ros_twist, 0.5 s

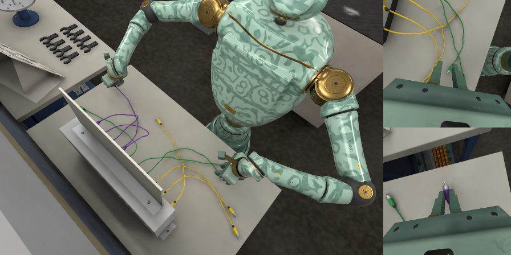R 379 -529 53, -1 -43 -90, -100 0 1, 12. L 370 141 132, 5 -42 -91, -99 -12 0, 24. Base. Camera 715 209 982, -41 -28 -87, -69 72 9

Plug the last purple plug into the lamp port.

right_twist: {linear: {x: -0.033, y: 0.112, z: 0.011}, angular: {x: 0.01, y: -0.01, z: 0.46}}
right_gripper: {position: 0.000}
left_twist: {linear: {x: 0.000, y: 0.000, z: 0.000}, angular: {x: 0.00, y: 0.00, z: 0.00}}
left_gripper: {position: 0.024}
cmd_vel: {linear: {x: 0.000, y: 0.000}, angular: {z: 0.000}}
